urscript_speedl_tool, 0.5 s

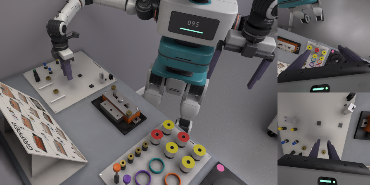R -305 690 784, 1 100 0, 65 -1 -76, 31. L 349 439 526, 0 100 0, 96 0 -29, 128. Base. Camera 1613, 5 71 71, 100 -8 0

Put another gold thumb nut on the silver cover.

speedl(in_tool([-0.107, -0.174, 0.030, 0.00, 0.00, -0.93]), a=5) # right
rq_move(192) # right
speedl(in_tool([0.000, 0.000, 0.000, 0.00, 0.00, 0.00]), a=5) # left
rq_move(0) # left
set_base([0.000, 0.000, 0.000])
